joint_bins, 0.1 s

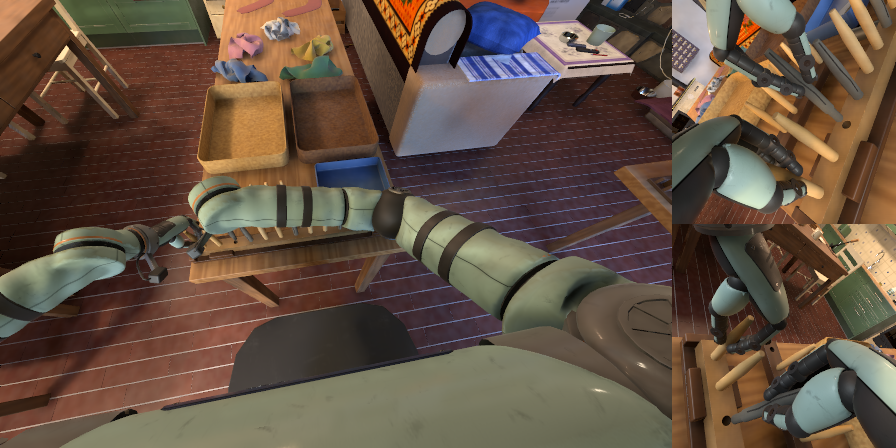R joints 67 0 -63 86 53 -93 79, 411 199 119, -1 1 -100, 79 61 0, 3, tips 12 30 104, 20 44 106, 4 47 105. L joints 10 75 -27 128 56 -53 44, 401 281 84, 6 -1 -100, -90 44 -6, 4, tips 13 -30 104, 20 -45 105, 5 -48 105. Torso joints 230. Base. Camera 132 -10 595, 45 -10 -89, -16 -99 2

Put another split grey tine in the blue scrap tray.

127 140 133 131 134 141 121 0 127 127 128 128 128 128 128 128 128 129 129 129 129 129 127 129 16 128 128 128 129 127 128 127 127 128 128 128 128 128
